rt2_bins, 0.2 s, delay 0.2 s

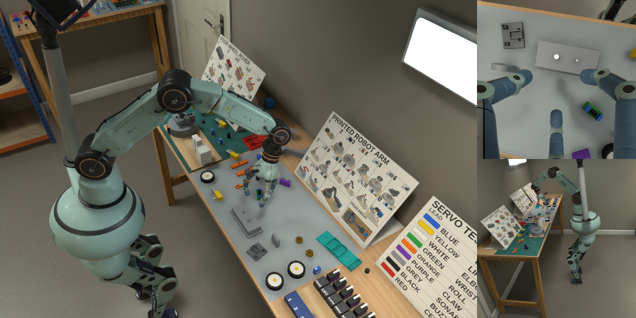R 427 -302 969, -34 -14 -93, 31 92 -25, 67, tips 0 -42 146, 36 21 147, -36 21 147. Base. Camera -51 -1036 2008, 34 63 -70, 88 -48 -1

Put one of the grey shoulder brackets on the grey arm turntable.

0 129 93 120 134 105 117 133 128 128 128 128 128 128 128 128 128 128 128 128
